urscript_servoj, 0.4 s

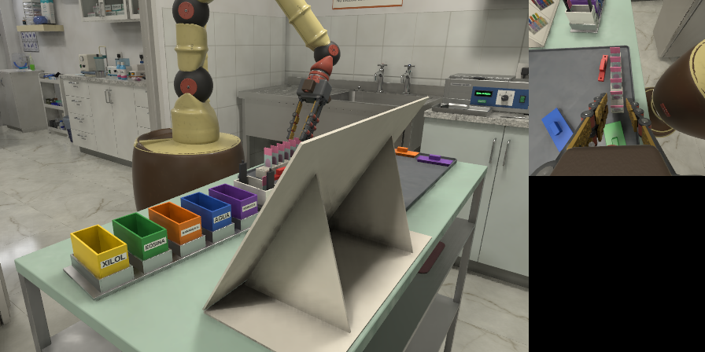R joints -12 1 27 114 -33 61 144, 404 -55 959, -18 -53 -83, -94 33 0, 38. Torso joints 159. Base. Camera 654 -1190 1226, -28 90 -32, 95 30 0
servoj([-0.2121, 0.0169, 0.4701, 1.9965, -0.5789, 1.0725, 2.5154])
rq_move(182)
set_torso([0.159])
set_base([0.000, 0.000, 0.0000])

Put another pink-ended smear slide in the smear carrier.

servoj([-0.2105, 0.0134, 0.4706, 1.9991, -0.5783, 1.0673, 2.5157])
rq_move(220)
set_base([0.000, 0.000, 0.0001])
